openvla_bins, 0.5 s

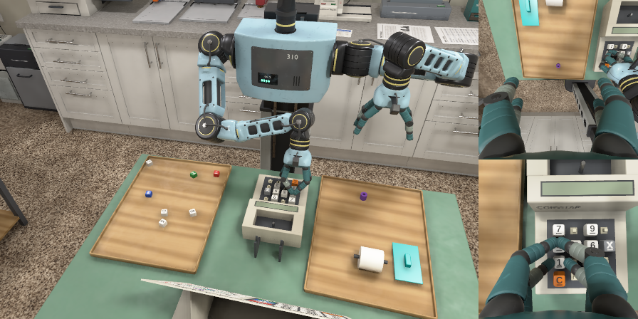R 173 92 1186, -7 95 29, -97 -13 20, 0, tips 19 -7 130, 19 4 130, -19 16 130, -19 -13 130. L 381 -82 998, 4 75 66, -97 -13 20, 112, tips 19 66 131, 19 -66 131, -19 -66 131, -19 66 131. Base. Camera 909, -4 -75 -66

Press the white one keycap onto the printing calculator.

128 123 124 128 128 128 0 128 123 131 128 135 132 128 136 132 128 120 132 128 128 128 128 128 128 255 128 128 128 128 128 128 128 128 128 128 128 128 128 128 128
